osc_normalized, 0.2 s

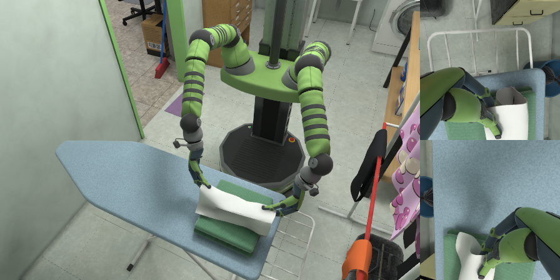R 877 33 996, 50 77 -38, -3 -43 -90, 3, tips 15 27 147, 25 44 145, 6 47 144. L 877 277 997, 51 -77 -38, 3 -43 90, 3, tips 15 -27 146, 24 -44 145, 6 -46 144. Camera 1446 378 1969, -59 -33 -73, -44 89 -5

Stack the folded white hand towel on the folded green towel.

[-0.140, -0.004, -0.081, -0.023, 0.087, -0.002, 1.00, 0.000, 0.000, 0.000, 0.000, 0.000, 0.000, 0.000, 0.000, 0.000, -0.140, -0.004, -0.083, 0.029, 0.093, -0.005, 1.00, 0.000, 0.000, 0.000, 0.000, 0.000, 0.000, 0.000, 0.000, 0.000]
